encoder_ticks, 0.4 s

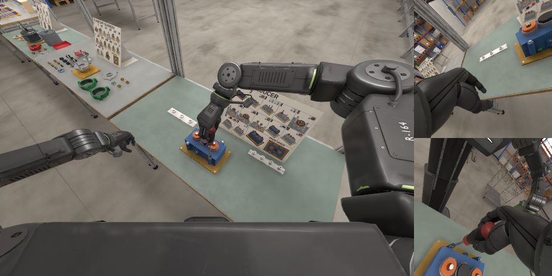R joints 95 27 -102 96 130 -68 -77, 418 -10 1144, 0 -1 -100, -70 71 -1, 26, tips 12 19 104, 20 58 105, 5 58 105, -8 34 53, -18 33 48. L joints 44 87 -71 127 41 -42 51, 421 325 1041, 0 0 -100, -99 17 0, 10, tips 13 -24 105, 13 -56 106, 5 -37 62, -9 -34 55, -18 -33 50. Torso joints 894. Base. Head 0 56. Camera 126 4 1552, 56 0 -83, 0 -100 0
3131,2359,884,3140,3522,1273,1173,26,12,19,104,20,58,105,5,58,105,-8,34,53,-18,33,48,2547,3035,1241,3490,2519,1572,2623,10,13,-24,105,13,-56,106,5,-37,62,-9,-34,55,-18,-33,50,894,0,0,2048,2048,2684

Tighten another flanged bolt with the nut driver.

3351,2424,634,3398,3214,1744,1999,11,15,44,96,18,46,102,5,46,100,-8,34,50,-17,34,45,2548,3035,1242,3488,2525,1572,2618,10,13,-23,105,13,-55,106,5,-36,62,-9,-34,55,-18,-33,50,892,0,0,2048,2047,2684
